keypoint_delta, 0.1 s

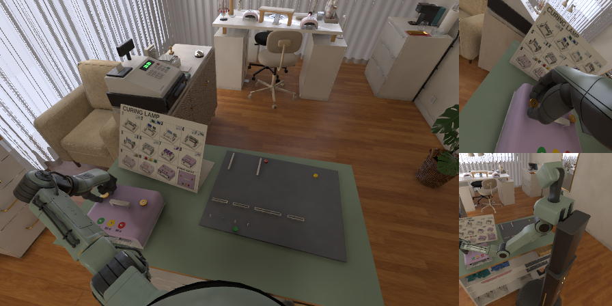R -471 706 467, 1 100 3, 42 -3 91, 22, tips 19 36 149, 31 78 150, 8 77 150, -13 51 68. Base. Camera 816, 0 72 70, 100 0 0

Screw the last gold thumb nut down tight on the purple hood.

R503501500510500492485500508t499499500i500501500m500501500r500499500 B500500500
